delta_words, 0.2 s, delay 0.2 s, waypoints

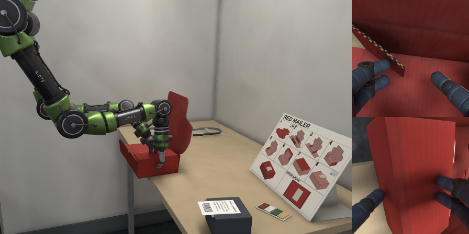R -75 479 1210, -19 86 47, -34 -51 79, 66, tips 0 -42 146, 12 41 146, -12 41 146. L -90 495 1376, 49 85 21, 41 -1 -91, 52, tips 0 35 145, 12 -34 146, -12 -34 146. Base. Camera 553, 0 24 97, 100 -2 0

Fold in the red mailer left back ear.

R down 4 near 1 tipnear 1 close 16t500501500i500489500m500497500 L left 34 up 2 away 25 open 1t500500501i500501500 B500500500
